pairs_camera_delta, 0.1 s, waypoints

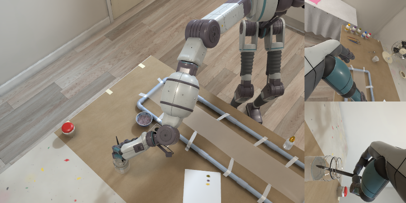R -151 198 1265, -64 -3 77, -70 43 -56, 0, tips 24 44 133, 28 66 136, 9 55 81. L 714 -79 1118, -64 76 9, -76 -64 12, 119, tips 21 13 152, 30 -130 154, 6 -130 154. Camera 1282, -4 -60 -80

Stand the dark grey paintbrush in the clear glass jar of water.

R: position x=+1 y=+9 z=+9 rotation rx=-0.5 ry=-0.3 rz=+0.9 thumb thumb_x=+0 thumb_y=+2 thumb_z=-1 index index_x=+1 index_y=-3 index_z=-2 middle middle_x=+0 middle_y=+0 middle_z=+0 | L: position x=+0 y=-1 z=+0 rotation rx=+0.0 ry=+0.0 rz=+0.1
